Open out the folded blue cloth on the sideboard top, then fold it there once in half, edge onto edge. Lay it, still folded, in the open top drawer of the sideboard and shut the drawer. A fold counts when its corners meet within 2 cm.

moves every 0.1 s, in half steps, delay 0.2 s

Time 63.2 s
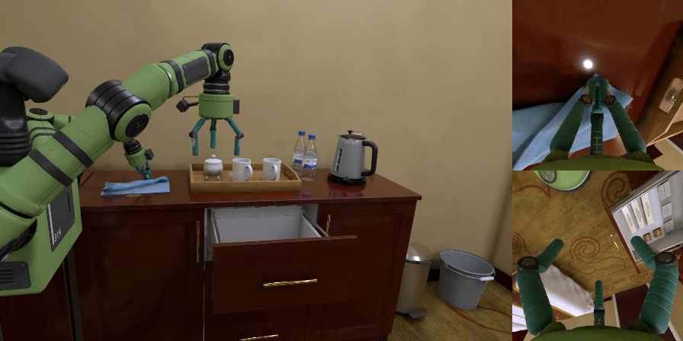C515 R478545451500600500478500598102e441516399 L392605581524590537551456574008e323543519

hold
L499504497
hold
hold
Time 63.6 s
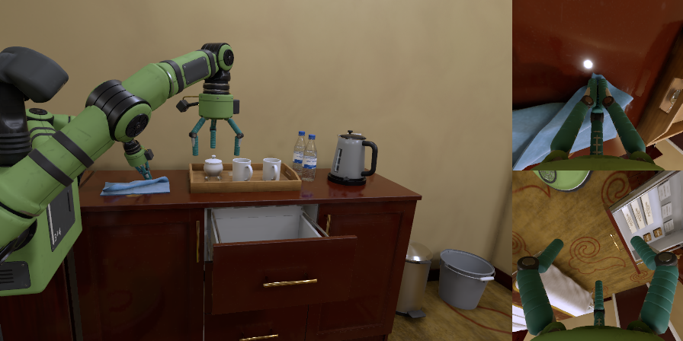C515 R478545451500600500478500598102e441516399 L392605581524590537550456574004e323543519

L500502500
hold
hold
hold
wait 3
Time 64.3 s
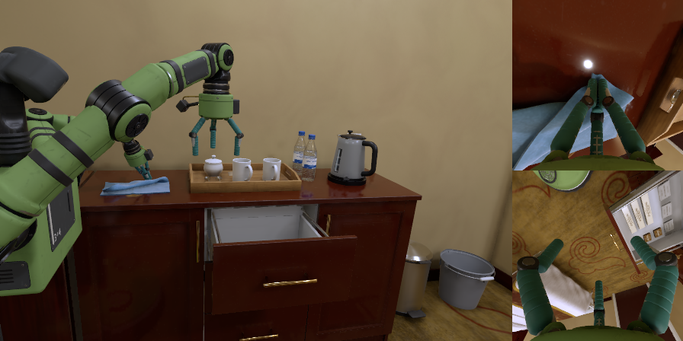C515 R478545451500600500478500598102e441516399 L392605581524590537550456574004e323543519

L505484498505502509500
L509462493512504518500
L520436482521506533500
L529420473527506539500
L543418459531506545500
L552424448532506548500
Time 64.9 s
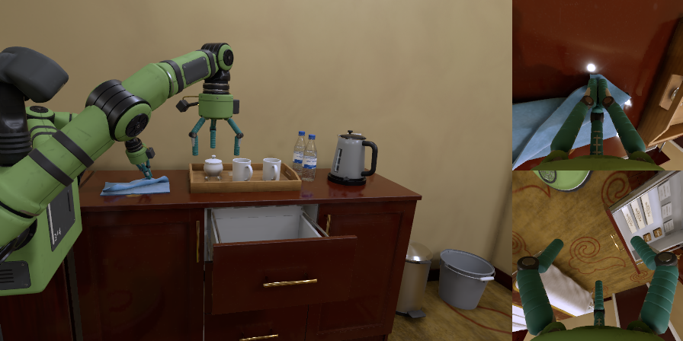C515 R478545451500600500478500598102e441516399 L393601580518590541555457571004e325540519

L559438440532506548500
L562454433532506548500
L559476431530506547500e610504558
L554496432531506545500
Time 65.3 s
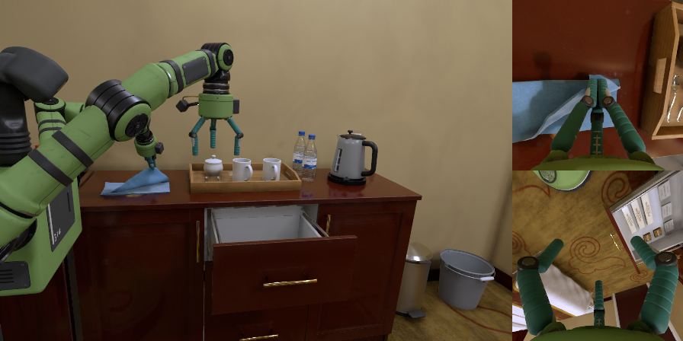C515 R478545451500600500478500598102e441516399 L401588573497583556568461562004e335533524

L545514443528506542500e614542558
L535524456524506536500e606532542
L529530467520504530500e599508522
L526538474520504530500e606472500
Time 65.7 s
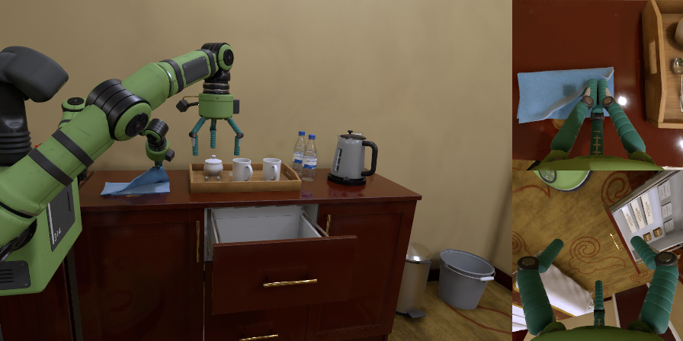C515 R478545451500600500478500598102e441516399 L410585562479569569579470553004e353534533

L525546476522504531500e623454484
L521552481519506532500e624458478
L515548485515506526500e607470477
L508536492510504517500e571486484
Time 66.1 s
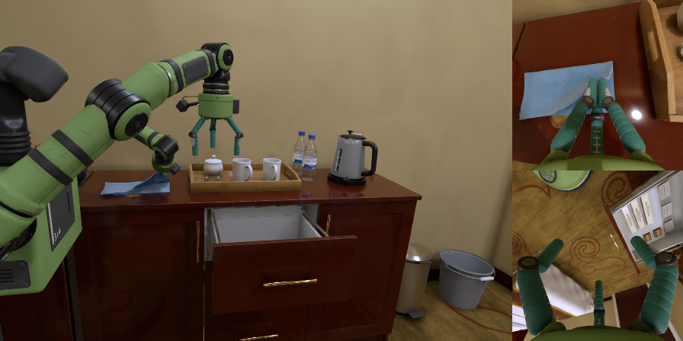C515 R478545451500600500478500598102e441516399 L414590557470555578585478548004e371533535

Le539494490
hold
hold
hold
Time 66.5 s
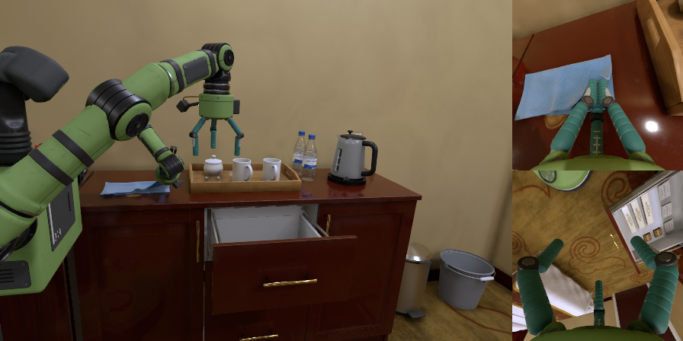C515 R478545451500600500478500598102e441516399 L416597555466545582588485545003e385529532

R499500480 L501504492
R495500459 L501508483499500502517e519490491
R492498430 L501506483e523482486
R487498410 L501498487499500502529e518476482
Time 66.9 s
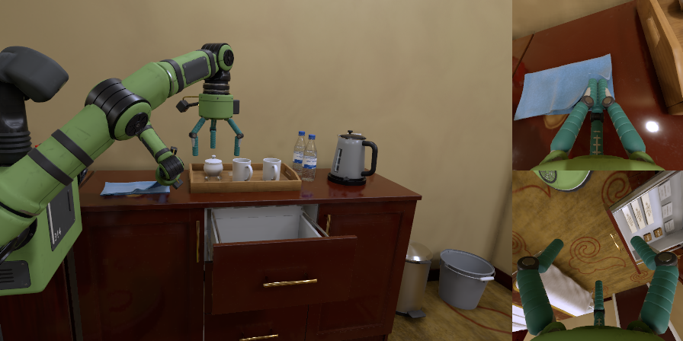C515 R478545450500600500478500598102e441516398 L416598555466545582588485545003e386529532

R487498400 L500492496e509476482
R485500396 L501490498e505476483
R486500397 L500488500e503474482
R487500395 L501480498e499472482
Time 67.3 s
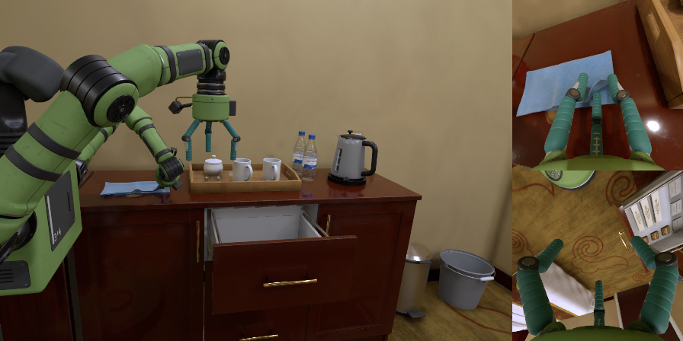C515 R477545436500600501478500598102e442507381 L417597553465545582588486545036e389526529

R487500395 L502458494e487466479
R487500395 L505436489499500497500
R486500397e479494405 L505418487494504493500
R486498397 L507416488486510486503
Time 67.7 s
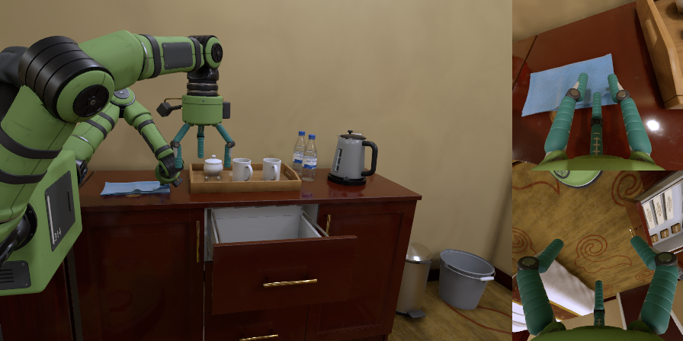C515 R475545419500600501478499598102e440503362 L417593552465545582588486545036e389522526

R486498397e487514406 L503436497476518475500
R486498397e491524406 L502466505465526464500e348514511
R487500400 L501492513457530456500e336520499
R488500404 L503506514454534453500e338522483
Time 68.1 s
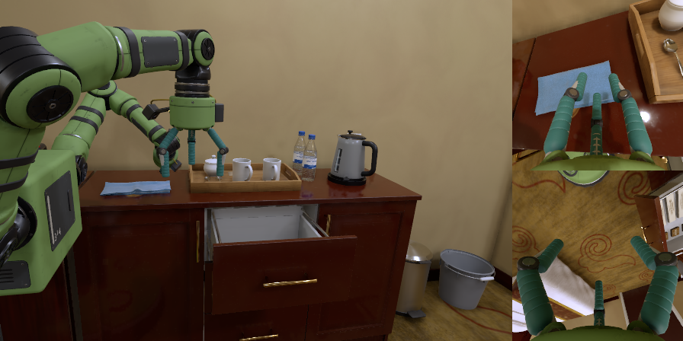C515 R472545400500600501478499598102e437504342 L418581551478558578590481540039e370517525

R488500404 L503510514451534452500e342528469
R489500400 L502508512450536449504e346550469
R487500400e483540421 L501506513449536446500e356570471
R488500398e489548422 L503506514449538446505
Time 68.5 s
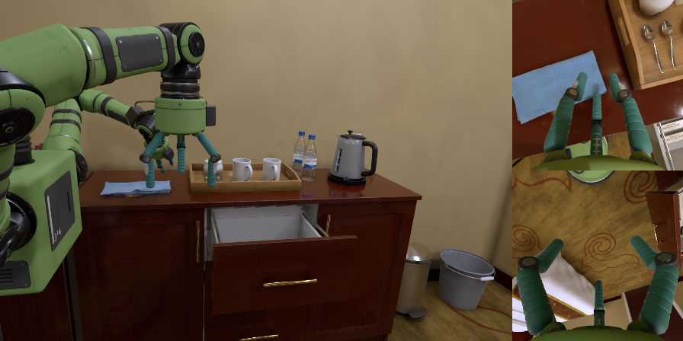C515 R471545386500600501478499598102e434507332 L418582553505577564590468531039e351520523

R488500404 L503506514452536450500
R491500412 L502504512456532454500
R493500428 L501502509466526462500
R494498446 L500502506475520472500
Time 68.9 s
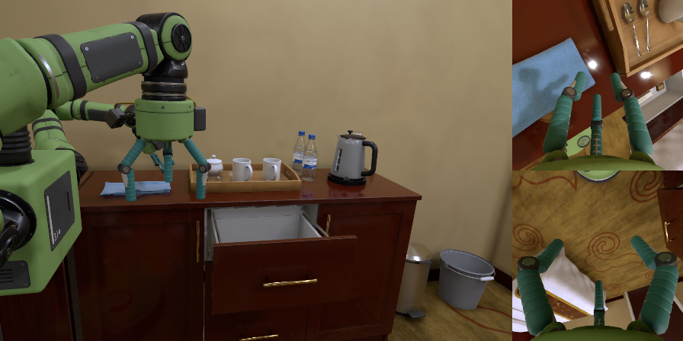C515 R469545370500600501478499598102e432514319 L418583555539585536583451525044e329532519

R496498468 L500502504483512482500
R498500484 L501502503
hold
hold
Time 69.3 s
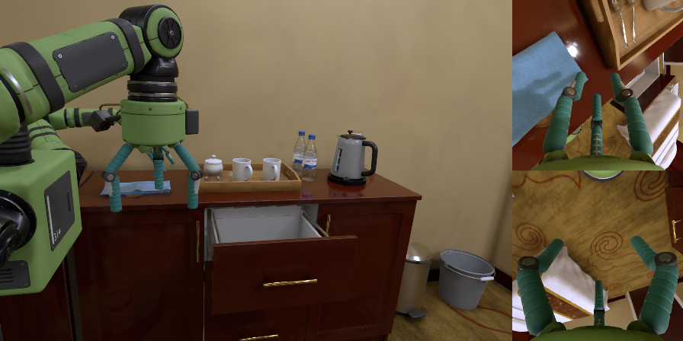C515 R468545362500600501478499598102e430519312 L418583556556581518577441524044e322542518

hold
L496504505505506513500
L492510508511512526500
L488518514519518543500
L486522518525522556500
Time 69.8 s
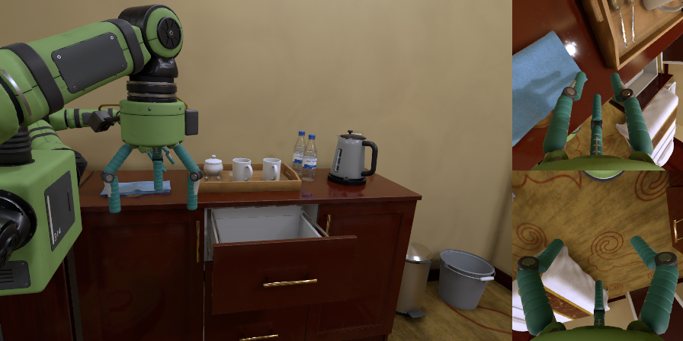C515 R468545361500600500478500598102e430520312 L418584557554582518579443523044e324542519

L483524521529526562500
L482524523529528566497
L482524523527528565500
L482522523527528565500
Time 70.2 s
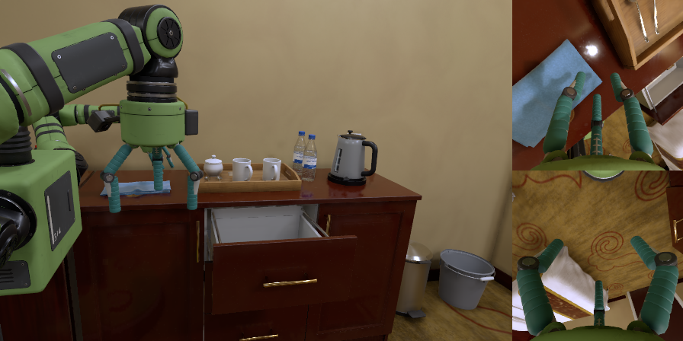C515 R468545361500600500478500598102e430520312 L416586559534591523593463508044e330538523

L482522523528526563500
L483526521527526561500
L487540516521520548500
L491556511513514531500
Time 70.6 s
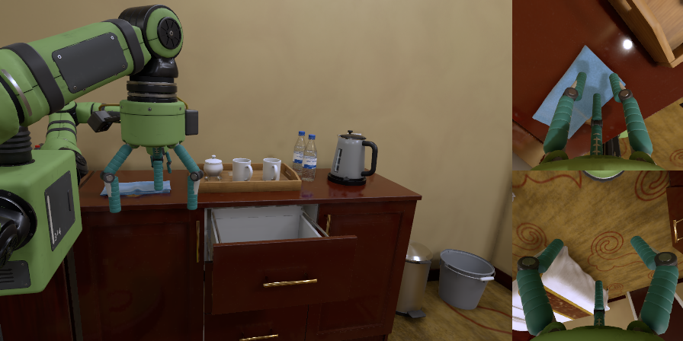C515 R468545361500600500478500598102e430520312 L413590563504594534599499490041e342535529

L495560507
L498556504504502506500
L500540500
L501528498502500501492
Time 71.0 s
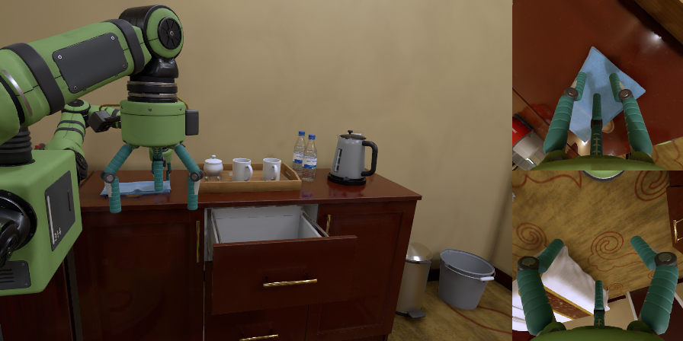C515 R468545361500600500478500598102e430520312 L411598565487589543596522481041e350535532

hold
L500508496500500500490
L500506496498500499490
L502506494498500499490
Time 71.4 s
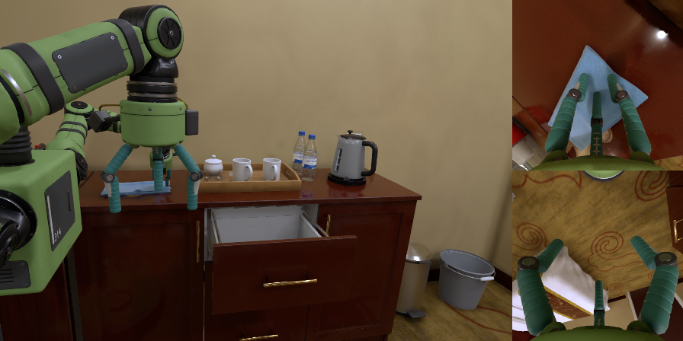C515 R468545361500600500478500598102e430520312 L411603565487589544595523482033e351537533

L502506494498500499490
L502504494500500500491
L502506496500500500494
L502506496500500500494
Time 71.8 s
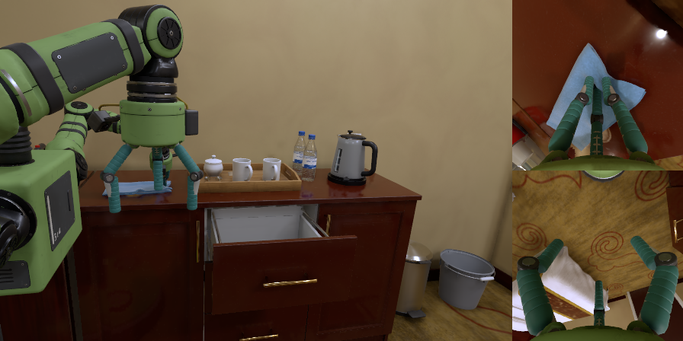C515 R468545361500600500478500598102e430520312 L411604564487589543596523482014e351537533

L501506498500500500495
L501504498
hold
hold
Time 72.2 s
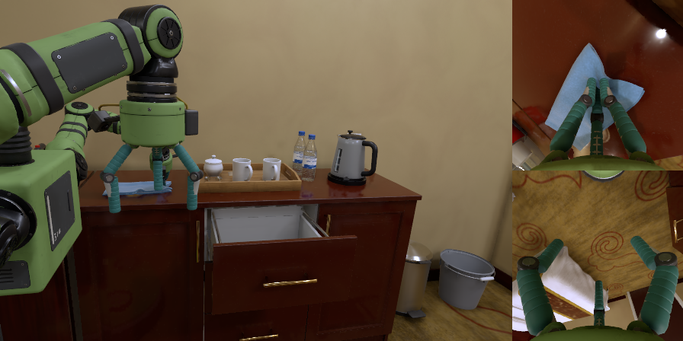C515 R468545361500600500478500598102e430520312 L411604563487589544596523481008e351537534

L498488499500504489500
L494472498500508478500
L488446497500512463500
L483428495499514454500
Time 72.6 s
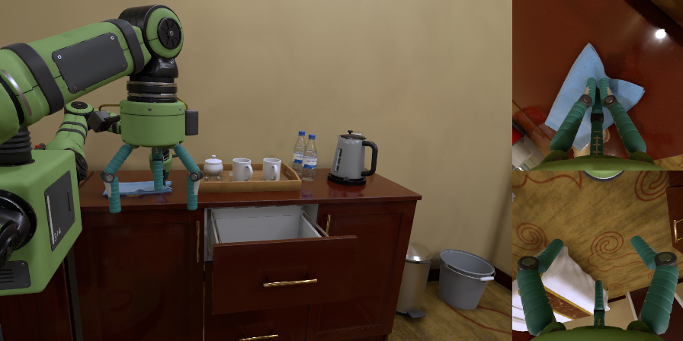C515 R468545361500600500478500598102e430520312 L411604563489589544596521481008e351537533

L478416491500516448500
L479418489500516448500
L484440491499510461500
hold
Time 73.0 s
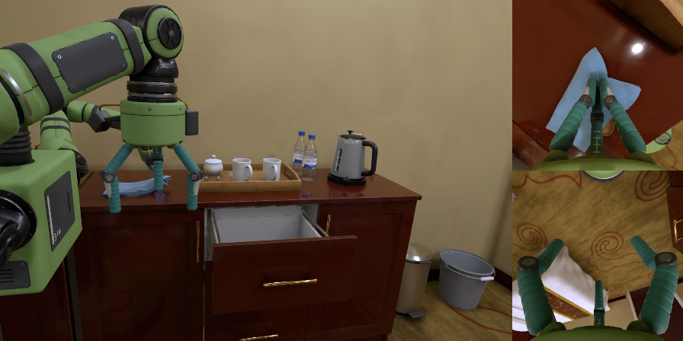C515 R468545361500600500478500598102e430520312 L409593562515589544596497473007e336531523

L498490499499502493500
L502498501
hold
hold
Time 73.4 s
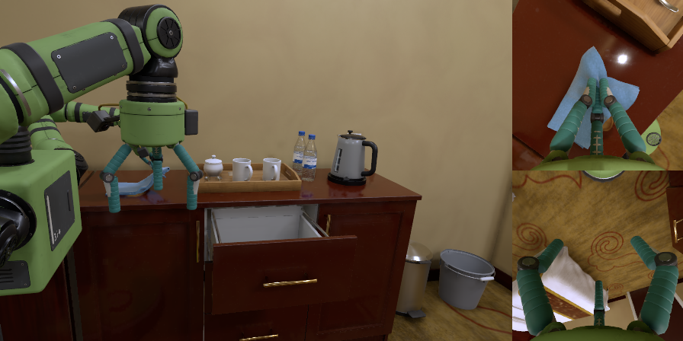C515 R468545361500600500478500598102e430520312 L407587561528586543594485469007e325532515

hold
hold
L496484498499502491500
L492464494499506480500e458532476
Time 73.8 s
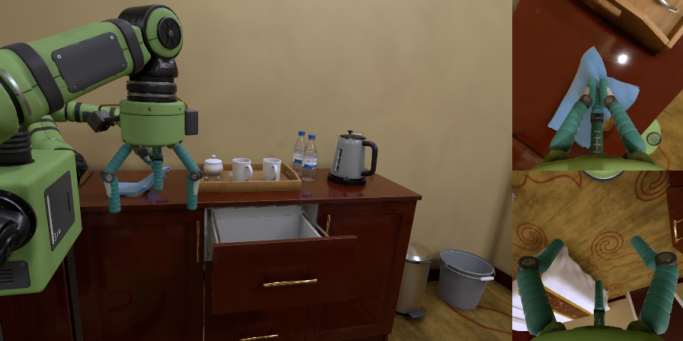C515 R468545361500600500478500598102e430520312 L407587561528586543594485469007e325532515

L485438489501510466500e432566465
L481420483501514455500e425602467
L483408478500516452500e435618475
L490400472500516452500e456624491
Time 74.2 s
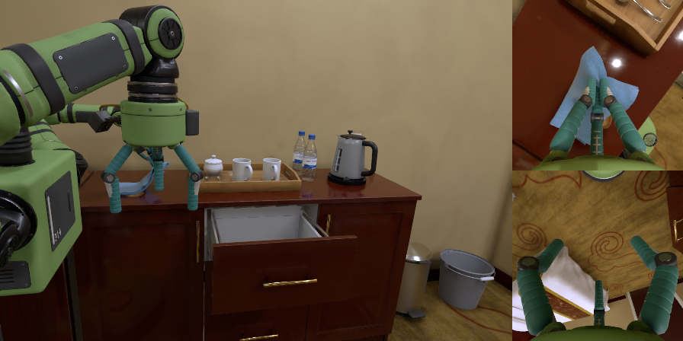C515 R468545361500600500478500598102e430520312 L406581560539582542591474466007e320536513

L503394462499514456500e482600506
L514390452499512461500e497566512
L532398439500510468500
L548414431499508476500
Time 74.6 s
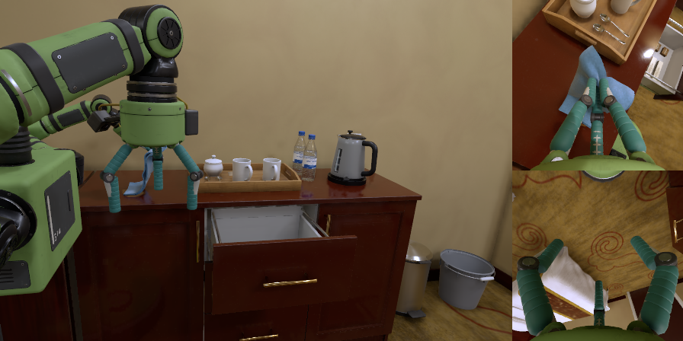C515 R468545361500600500478500598102e430520312 L405565556562569538578452459007e311555510

L570438421500506485500
L587460415499504491500
L600476409
L605484407
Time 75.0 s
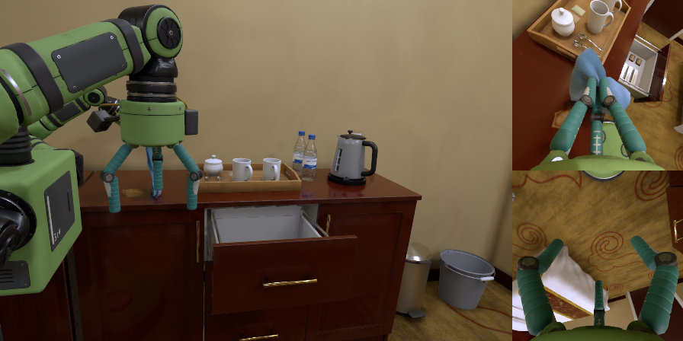C515 R468545361500600500478500598102e430520312 L412551544572560535569443456007e313557513

L608490411e583422551
L611494416e595418548
L610500427e601418539
L609506435e603420529
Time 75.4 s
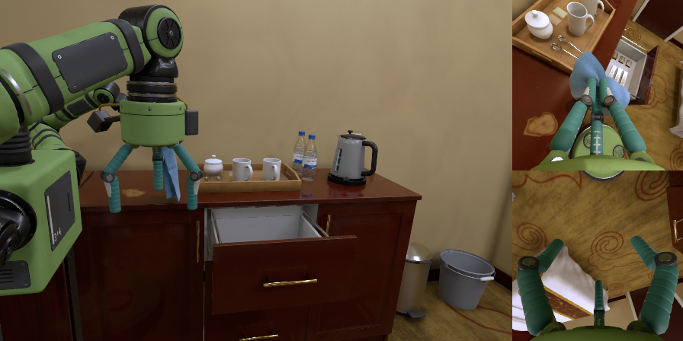C515 R468545361500600500478500598102e430520312 L429548530573559535569442456007e324546521

L610510444e596404503
L615514448e598390482
L621516448
L627520444
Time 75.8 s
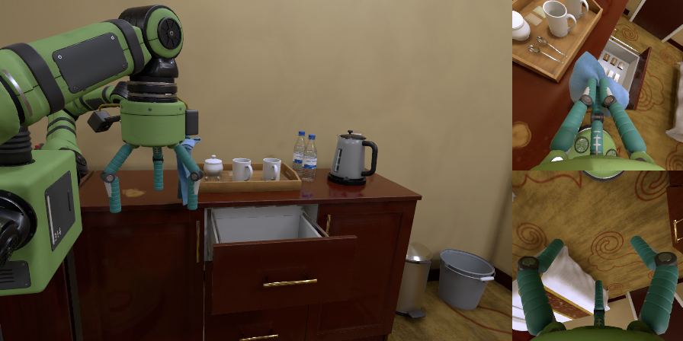C515 R468545361500600500478500598102e430520312 L447549520572559535569442456007e340532526

L628526447e632420468
L623538454e637450479
L612556464e634488499
L602576477e628516514
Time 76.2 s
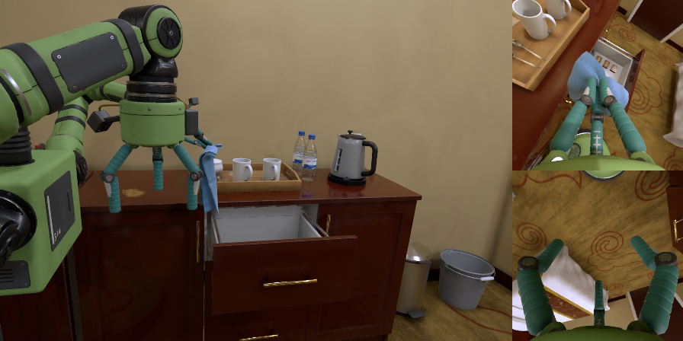C515 R468545361500600500478500598102e430520312 L467553511572559535569442456007e359514520

L589596489e618536523
L576610499e607540518
L559620503e593542515
L544628503e583548513
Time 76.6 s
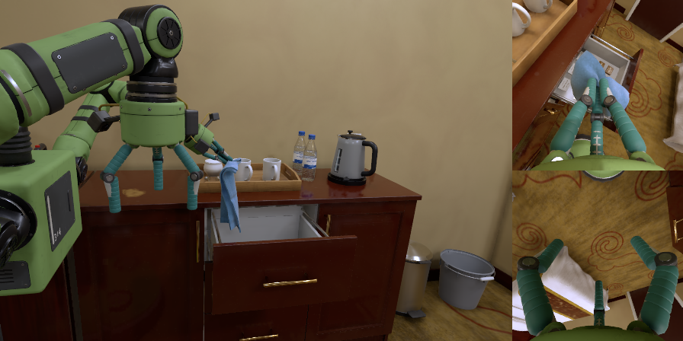C515 R468545361500600500478500598102e430520312 L483565507573559535569442456007e381513521

L530628501e573564524
L518622503e560572527
L509604504
L505582504
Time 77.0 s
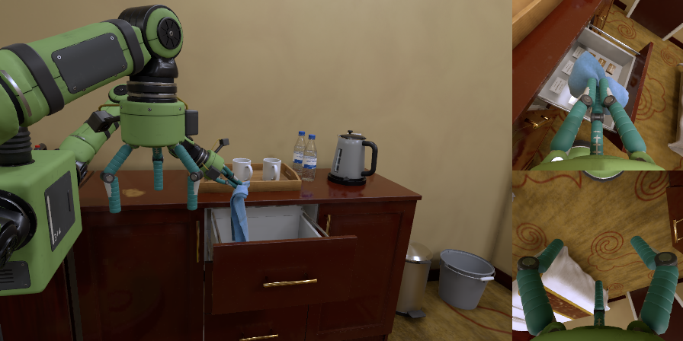C515 R468545361500600500478500598102e430520312 L491585507573559535568442456007e395521523

L502554501
L500530500
hold
hold
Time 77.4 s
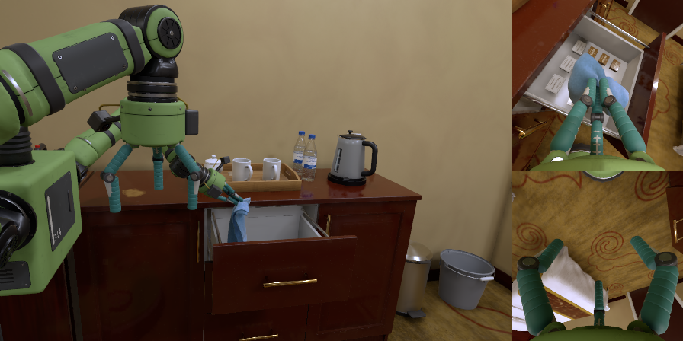C515 R468545361500600500478500598102e430520312 L491598508573559535568442456007e402530526

hold
hold
hold
hold
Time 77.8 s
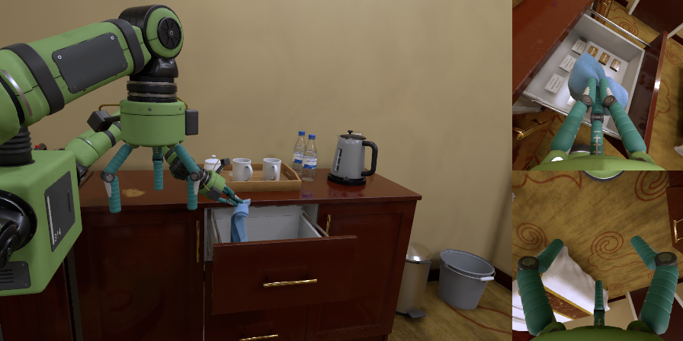C515 R468545361500600500478500598102e430520312 L491599508573559535568442455007e403530526

hold
hold
hold
hold
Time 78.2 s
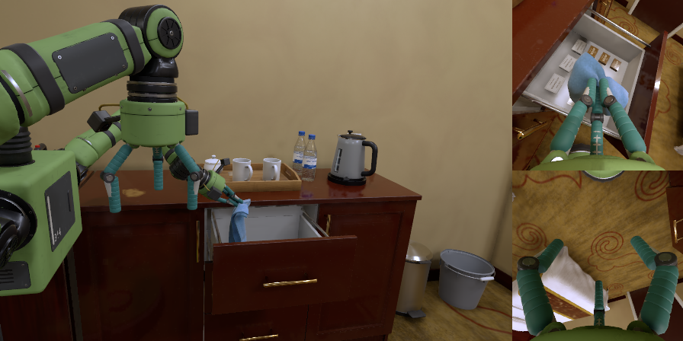C515 R468545361500600500478500598102e430520312 L491599508573559535568442455007e403530526

hold
hold
hold
hold
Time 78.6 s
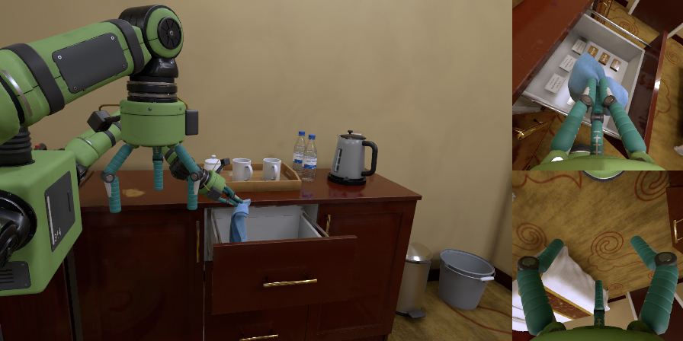C515 R468545361500600500478500598102e430520312 L491599508573559535568442455007e403530526

hold
hold
hold
hold
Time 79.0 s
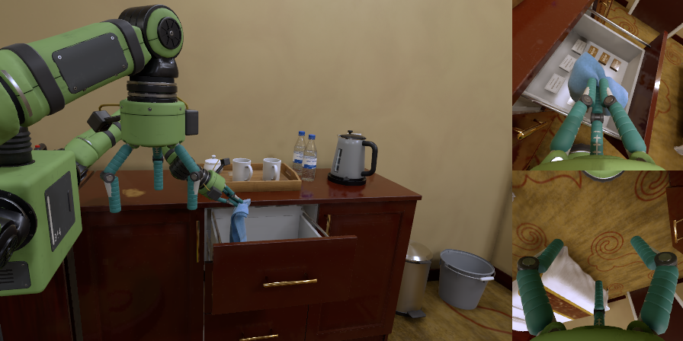C515 R468545361500600500478500598102e430520312 L491599508573559535568442455007e403530526

hold
hold
hold
hold
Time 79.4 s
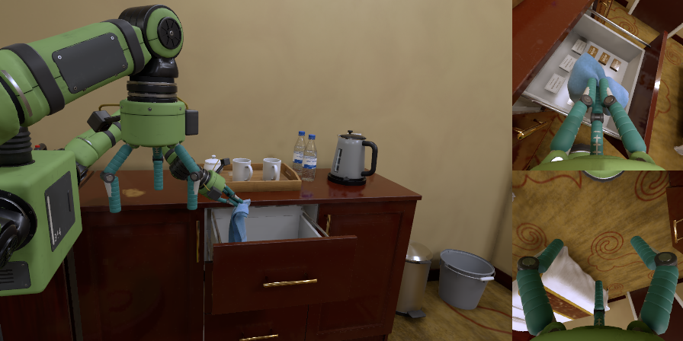C515 R468545361500600500478500598102e430520312 L491599508573559535568442455007e403530526

hold
hold
hold
hold
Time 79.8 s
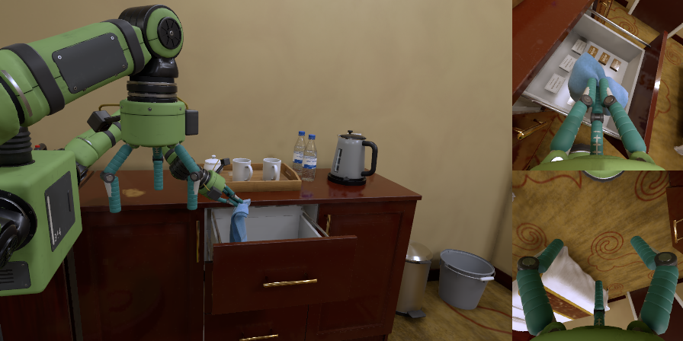C515 R468545361500600500478500598102e430520312 L491599508573559535568442455007e403530526

hold
hold
hold
hold
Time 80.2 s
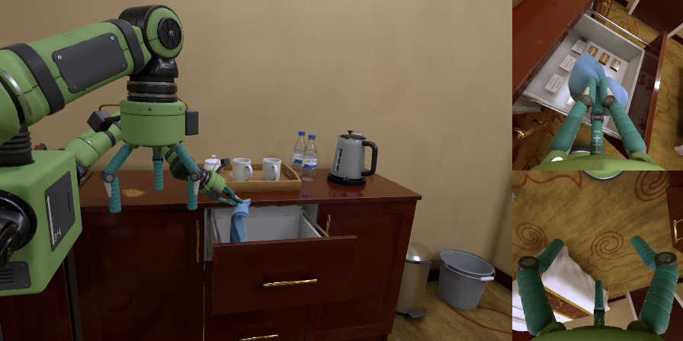C515 R468545361500600500478500598102e430520312 L491599508573559535568442455007e403530526

hold
hold
hold
hold
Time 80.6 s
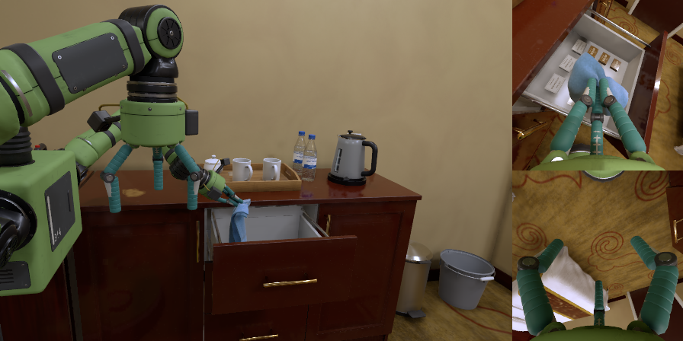C515 R468545361500600500478500598102e430520312 L491599508573559535568442455007e403530526

hold
L497480501499506497500
L494458504499512497500
L490430509498520495500
L485412511498526495500
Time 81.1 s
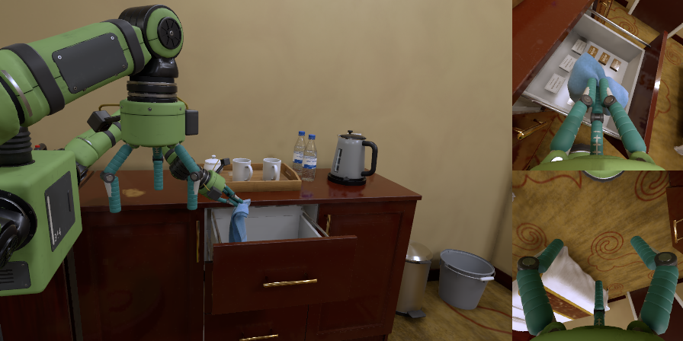C515 R468545361500600500478500598102e430520312 L491599508573559534568442455007e402530526

L479402513499530493500
L471400512499532493500e391506528
L462406513499532493500
L452412512499534493500
